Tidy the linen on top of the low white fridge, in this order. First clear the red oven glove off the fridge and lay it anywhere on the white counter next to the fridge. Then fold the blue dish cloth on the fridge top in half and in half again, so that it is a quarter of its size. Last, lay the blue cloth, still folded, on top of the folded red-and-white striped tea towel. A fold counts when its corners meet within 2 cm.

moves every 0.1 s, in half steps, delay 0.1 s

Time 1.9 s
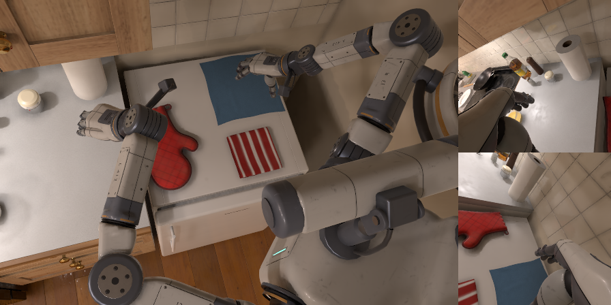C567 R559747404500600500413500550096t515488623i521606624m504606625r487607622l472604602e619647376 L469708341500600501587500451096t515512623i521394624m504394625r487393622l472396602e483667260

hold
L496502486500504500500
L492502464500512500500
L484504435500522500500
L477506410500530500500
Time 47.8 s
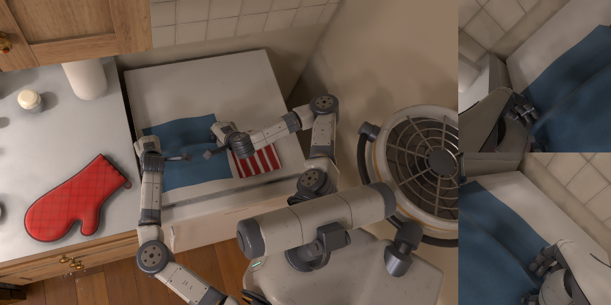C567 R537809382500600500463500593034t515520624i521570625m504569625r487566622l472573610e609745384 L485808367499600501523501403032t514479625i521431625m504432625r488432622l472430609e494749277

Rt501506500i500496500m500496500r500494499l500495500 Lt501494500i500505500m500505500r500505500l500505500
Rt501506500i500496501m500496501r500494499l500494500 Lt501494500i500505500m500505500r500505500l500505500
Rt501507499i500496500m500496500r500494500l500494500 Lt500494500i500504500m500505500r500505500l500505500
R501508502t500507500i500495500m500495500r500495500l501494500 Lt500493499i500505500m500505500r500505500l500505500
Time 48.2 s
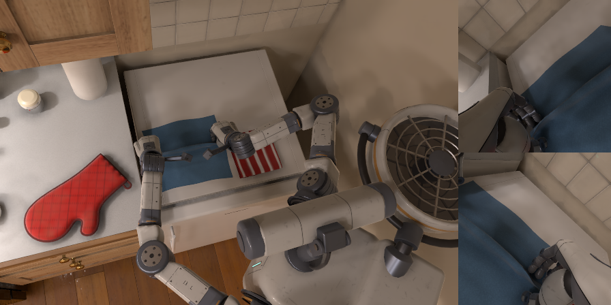C567 R537809382499600499463500593026t515524625i521566625m504564625r487559621l472566610e609745384 L485808367499600500523501403022t515475625i521437625m504438625r488438622l472436609e494749277

Rt500506500i500494500m500495500r500495500l501494500 Lt500493499i500504500m500505500r500505500l500505500
R502510499m500495500r500494500l500494500 Lt501493500i500505500m500505500r500505500l501505500
Rt500506500i500495500m500495500r500495500l500494500 Li500504500m500505500r500505500l501505500
R502510499t500506500i500494500m500495500r500495500l500494500 Lt501496500i500504500m500504500r500506500l500505500
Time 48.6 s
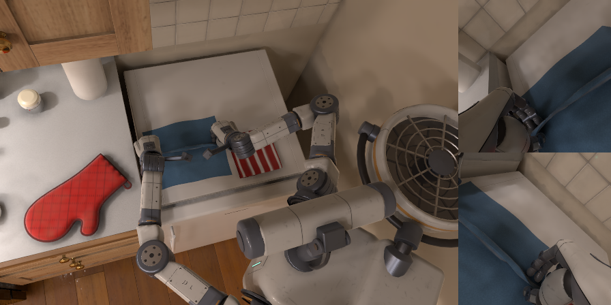C567 R537809382499600500463500593013t515530625i521559626m504558625r487552622l473559610e609745384 L485808367499600501522501403009t514468624i521443625m504444625r488444622l472443609e494749277

Rt500506500i500494500m500495500l500494500 Lt501494500i500504500m500505500r500506500l500505500
Rt500507500i500494500m500495500l500494499 Lt501494500i500504500m500505500r500506500l500505500
Rt500507499i500494499m500495500 Lt500493500i500505500m500505500
Rt500508499i500493498m500495500 Lt500497499i500505499m500505499
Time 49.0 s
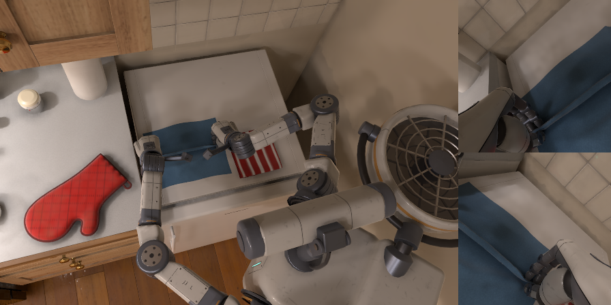C567 R537809382499600500463500593002t515535625i522553626m504552625r487547622l472551610e609745384 L485808367499600500522501403003t515466625i521447626m504449626r487451622l472449609e494749277

Rt501507498i499496499m500499499 Lt501495499i500505499m500501500
R502510501t501513496i499494498m500498498 L498512499t501489497m500502499
Rt502519494i498491497m501496498 Lt502483495i500506498m500503498
Rt502519493i499490496 Lt502479494i499508497m500505498
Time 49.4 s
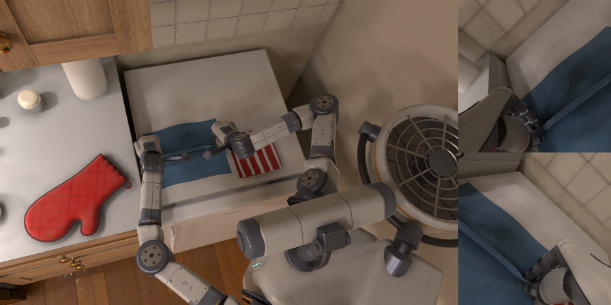C567 R537809382499600500463500593000t515537625i521551626m504551625r487547622l472549609e609745384 L485808367499600500522500403000t514465625i521450626m504451626r488453622l472451609e494749277

hold
Rt502518494m500496498
Lt502480493i499509496m501506497
hold
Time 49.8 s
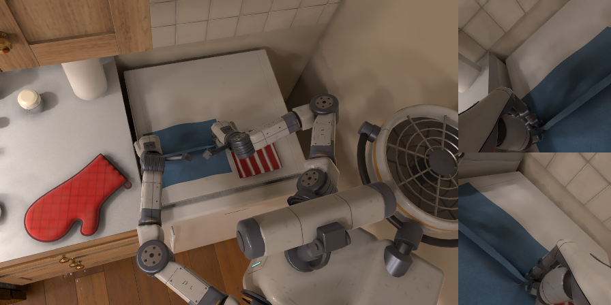C567 R537809382499600500463500593000t515538625i522550625m504550625r487547622l472549609e609745384 L485808367499600500522500403000t514463626i521449626m504451626r488453622l472451609e494749277

Rm500496498
Rt502519493i498490496
R502506501 L498508499
R503498503 L498500501500500500500
R502484507 L497486503502500501500
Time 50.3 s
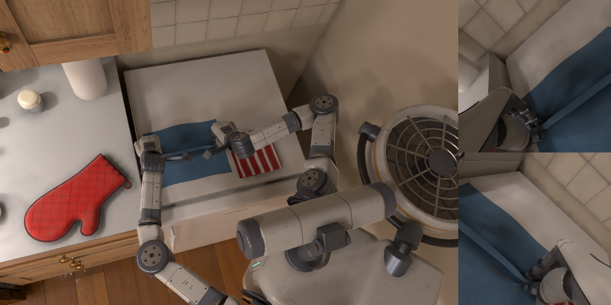C567 R537809382499600500463500593000t515538625i522550625m504550625r487547622l472549609e609745384 L485808367499600500522500403000t515462625i521449626m504451626r488453622l472451609e494749277

R499468510m501496498 L496468507506500502500
R497452511 L495454509508500500500
R495444515 L494444513508500500500
R494440521501500498500 L494438519508500500500
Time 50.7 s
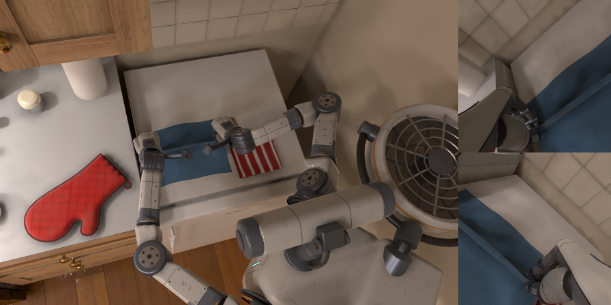C567 R537803384500600499463501593000t515538625i521550625m504549625r487547622l472549609e610743384 L484802369499600504522504403000t515461625i521449626m504451626r488453622l472451609e493747276

R493440529 L493438529510500501500
R490444539 L489446536510500503500
R488452547 L487452544510500503500
R488460547 L487460544510500503500
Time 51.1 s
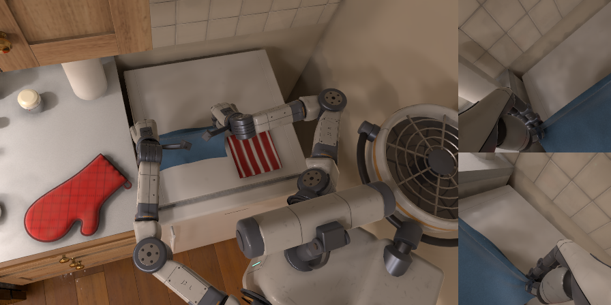C567 R535790390501600499463501593000t515538625i521550625m504549625r487547622l472549609e611739385 L483789375498599511522511403000t515461625i521449626m504451626r488453622l472451609e493742279

R490470539 L489470536508500502500
R492480525 L492480525506498502500e515480519
R497492511 L497492511
L498498501502500501500
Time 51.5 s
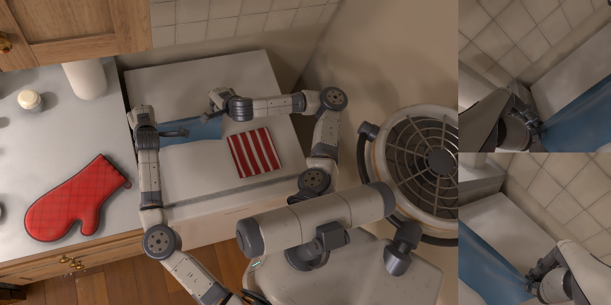C567 R533783398501600499463501593000t515538625i521550625m504549625r487547622l472549609e610737385 L480782383496599516523516404000t515461625i521449626m504451626r488453622l472451609e498738285

R500500500
hold
hold
R503512490496500499500 L502510494492500498500
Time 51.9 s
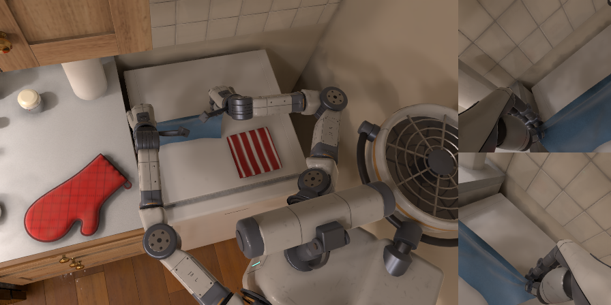C567 R533782399501600499463501593000t515538625i521550625m504549625r487547622l472549609e610738385 L480782383496599517522517404000t515461625i521449626m504451626r488453622l472451609e498737285

R504524478492500498500 L505520485485500495500
R508534467489500495500 L509530469478500496500
R511542457485500493500 L515540458475500494500
R513544450483500493500 L515544452475500494500
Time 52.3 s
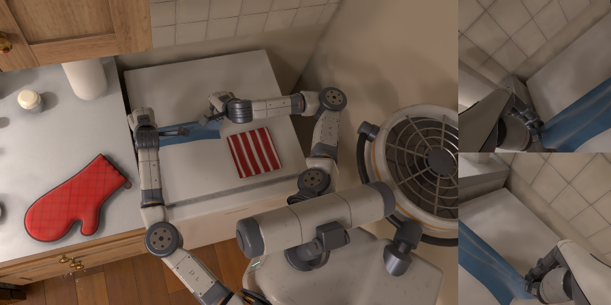C567 R534787394503600494463506593000t515538625i521550625m504549625r487547622l472549609e610738385 L481786379499600507523507403000t515461625i521449626m504451626r488453622l472451609e499738286

R514542448483500495500 L515542450476500495500
R514540448483500495500 L514538448480500496500
R514540446483500493500 L514538446480500496500
R515534444485500493500 L515536444481500494500
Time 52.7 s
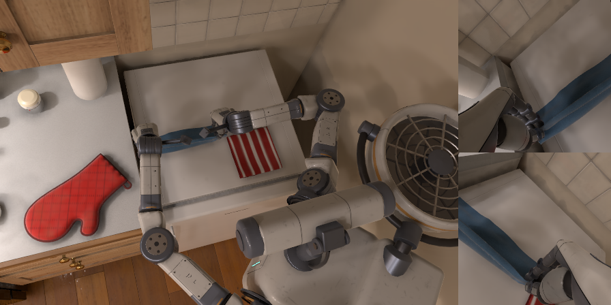C567 R537796383507598482464520591000t515538625i521550625m504549625r487547622l472549609e609740385 L485795368502599490523489403000t515461625i521449626m504451626r488453622l472451609e496740282

R517530444487500494500 L517530443481500494500
R518526441489500495500 L518526441480500496500
R518524441489500497500 L517524443480500496500e484498476
R514520448490500497500 L514520448483500495500
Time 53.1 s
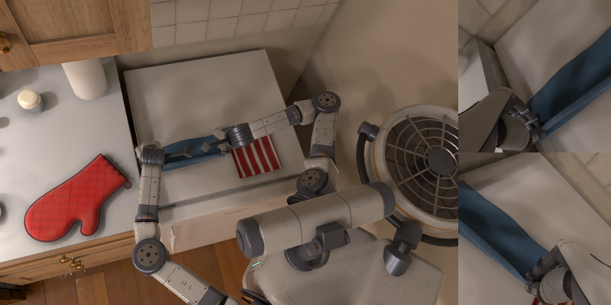C567 R541803369511595472465530589000t515538625i521550625m504549625r487547622l472549609e608743384 L489802355505597476522475406000t515461625i521449626m504451626r488453622l472451609e491742276

R511516457492500498500 L511516457487500496500
R510512467493498496500 L510512467489500497500
R507508477495498496500 L507508477492500498500
R503504489e497494503 L503504489496500499500
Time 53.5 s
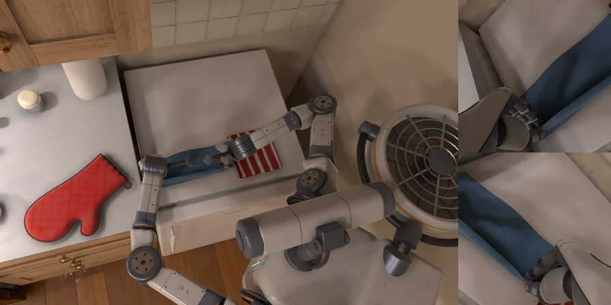C567 R544807359514593466466536587000t515538625i521550625m504549625r487547622l472549609e607746384 L491805345508593465522464409000t515461625i521448626m504451626r488453622l472451609e489742272

Re499490504
hold
hold
hold
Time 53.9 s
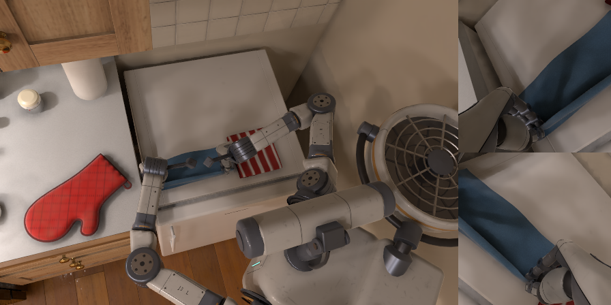C567 R544807358514593466466537586000t515538625i521550625m504549625r487547622l472549609e606745384 L492806343509593464521463410000t515461625i521448626m504451626r488453622l472451609e489742271

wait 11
Rt502515495i499493497m500498499r500502500l500502501 Lt502485495i499508497m500504498r500498500l500498500
Rt501505498i500504501m500506500r500509501l499507501 Lt501495497i500499499m500495499r500492500l498492501
Rt501494499i500511500m500513500r500512500l499514501 Lt500506499i500490500m500486500r500488500l499484501
Rt501491499i500514500m500514500r500514500l500516500 Lt500510500i500485501m500486500r500486500l500488500
Rt501489500i499514499r500510499l501510500 Lt500512500i500488499m500489500r500489500l501493499
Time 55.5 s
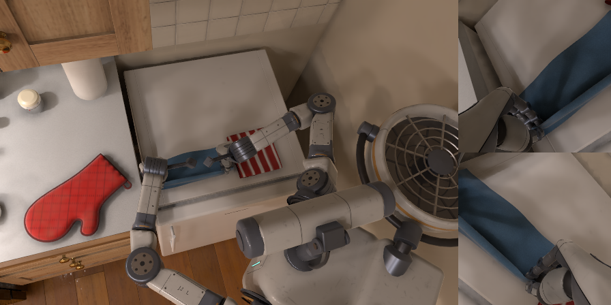C567 R544807358514593466466537586000t515539624i521553627m504555625r487554622l471556610e606745384 L492806343509593464521463410000t515461624i521446625m504446625r488447622l471443610e489742272

Rt500494500i500507499l501505499 Lt500506500i500495499r500493500l501496499
Li500500499m500499500
Ri500499500
hold
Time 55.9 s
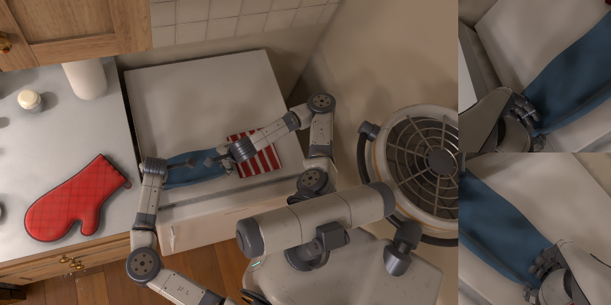C567 R544807358514593466466537586021t515529624i521565625m504564625r487564621l472566609e606745384 L492806343509593464521463410021t515471624i521435625m504435625r488436622l472434609e489742272

Ll500499500
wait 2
R498486506t500492500i500508500m500508500r501508500l500508500 L502496494
R494472513t500486500i500514500m500514500r501513501l500513500 L504490487
R488456519t500488500r500513500 L504486478502502501500
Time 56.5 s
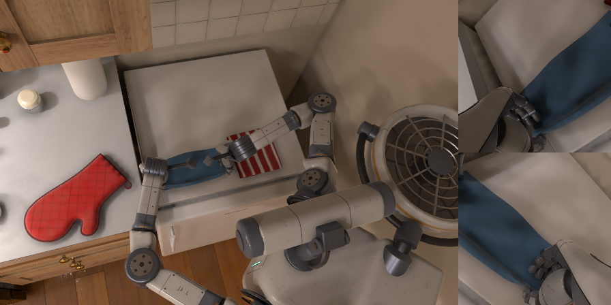C567 R544805359514593466466537586028t515525624i521568625m504568625r487568621l472571609e607745385 L492805342509593464521463410020t515471624i521435625m504436626r488435622l472433609e488742271

R481450521500498500500l500507500 L507486469504502501500
R479464513501486504500r500503500 L510484459506500502500
R482484503504472507500 L511478455510502503500
R486494498505466510500 L509468463510506501500
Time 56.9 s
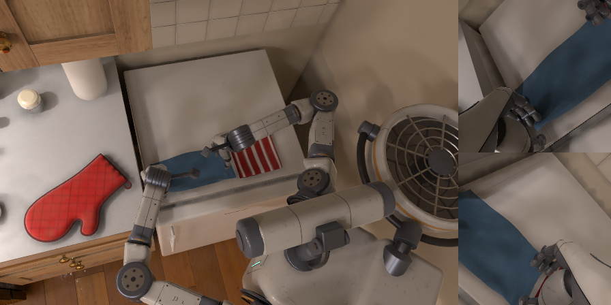C567 R540797362515593467459536584048t515516624i521578625m504578625r487579622l472580609e606742385 L494802335507594467521467408020t515471624i521435625m504436626r488435622l472433609e484741263

R485498495503464509500 L506460475510510501500
R483500495503466509500 L501454484510512501500
R481500494505466510500 L498448487510512501500e491476468
R481500492505464510500 L495446488511512499500e491474466
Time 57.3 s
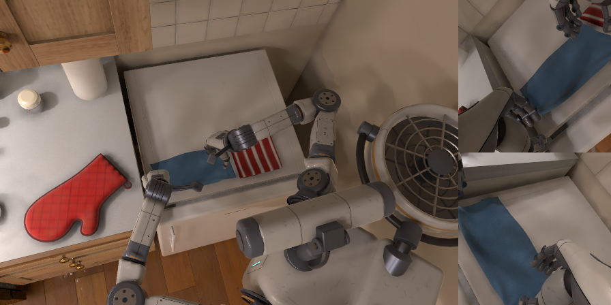C567 R536796362516595474435530570048t515515624i521578625m504578625r488579622l472581609e607742385 L495793330503597475514475404020t515471624i521435625m504436626r488435622l472433609e481738253

R481500494503464509500 L493448488511514499500
R479500494503466509500 L485452487512514502500
R479500494505466510500 L478456489512514502500
R480502492505466510500 L474466490509516498500
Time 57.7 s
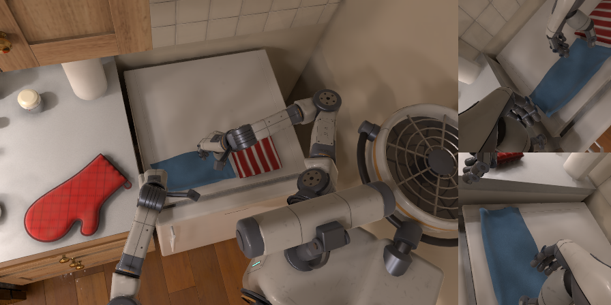C567 R532796360515597482417522551048t515515624i521578625m504578625r488579622l472581609e608741385 L492781327500599484505484401020t515471624i521435625m504436626r488435622l472433609e480733245

R480502492503466509500 L473474492507518498500
R479500494503466509500 L471482493505518497500
R481500494503466509500 L466486494504518499500
R481500492503466509500 L461488492504518499500
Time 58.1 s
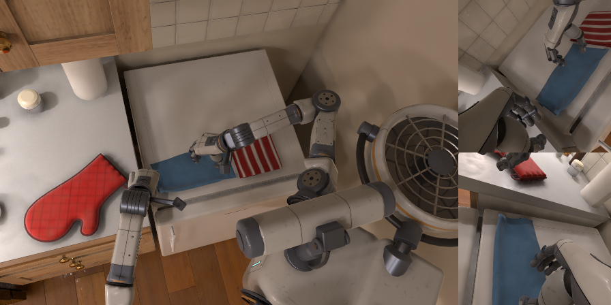C567 R527797359512599489405515528048t515515624i521578625m504578625r488579622l472581609e608742385 L486776326500599490491490401020t515471624i521435625m504436626r488435622l472433609e479733241

R479502494505466510500 L458490494507518498500
R479502494505464510500 L456490493507518498500
R481500494503464509500 L456490493504518499500
R481500494503466509500 L456492493504518499500
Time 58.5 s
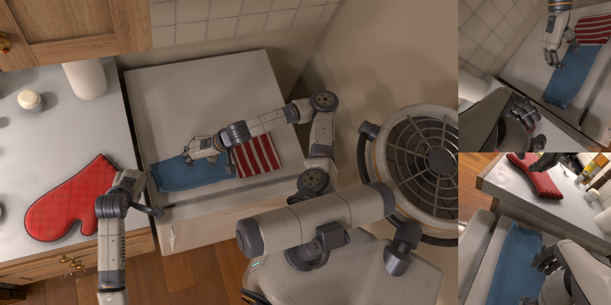C567 R522797358507600495400507501048t515515624i521578625m504578625r488579622l472581609e607743385 L476773324500600494478494403020t515471624i521435625m504436626r488435622l472433609e479734239

R481500494505466510500 L458492494506518500500
R483500495504470507500 L462492495506516500500
R487500496502476507500 L468494495504512499500
R490500497503482505500 L478496497502510499500
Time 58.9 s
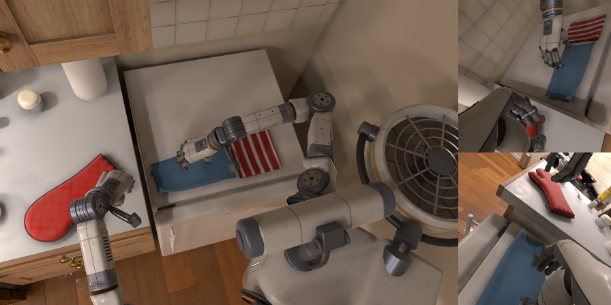C567 R518797357502600498403501478048t515515624i521578625m504578625r488579622l472581609e605744385 L468772323500600499465499406020t515471624i521435625m504436626r488435622l472433609e479735241

R493502496503488503500 L484496497
R496500499501494502500 L490498499500504500500
R500500500
hold
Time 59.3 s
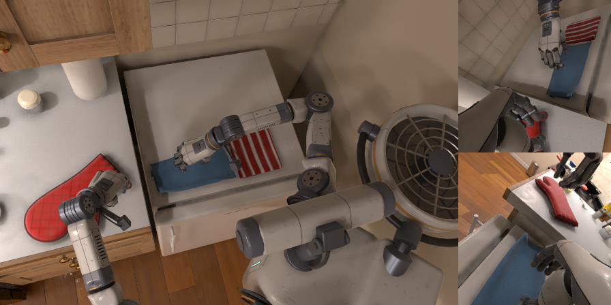C567 R517797356499600500405499470048t515515624i521578625m504578625r488579622l472581609e604745385 L465771323500600499461500408020t515471624i521435625m504436626r488435622l472433609e480735243

hold
hold
R500502500 Le501494496
hold
Re498490499 L500502500e499488496
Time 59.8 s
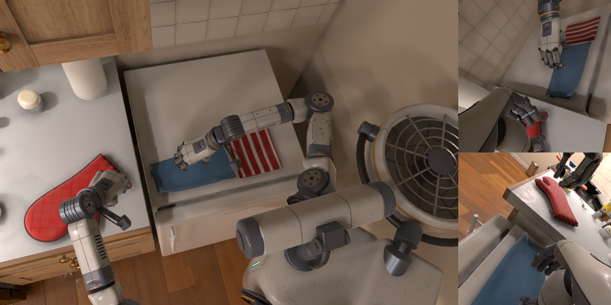C567 R517797356499600500405499470048t515515624i521578625m504578625r488579622l472581609e604744385 L465771323500600499461500408020t515471624i521435625m504436626r488435622l472433609e480734243

Re498486499 Le499486496
Re499478498 L500500500e501484496
Re497478497 Le501484496
Re497478497 Le501482496
